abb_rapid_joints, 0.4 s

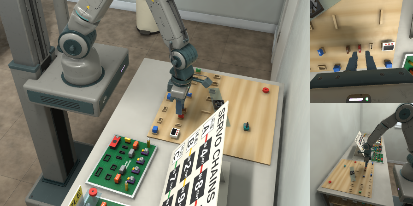R joints -7 26 -20 124 16 32 -23, 461 -68 911, 0 0 -100, -2 -100 0, 21. Torso joints 535. Base. Camera 652 -1046 1835, -21 71 -67, 96 28 0
MoveAbsJ [-7.1,25.9,-19.6,124.2,15.6,32.2,-22.7], vmax, fine, tool0;
g_MoveTo 20.6;
Set_torso [534.9];
Set_base [0.0,0.0,0.0];

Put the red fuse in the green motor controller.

MoveAbsJ [-7.7,26.4,-19.2,123.5,15.9,32.3,-22.0], vmax, fine, tool0;
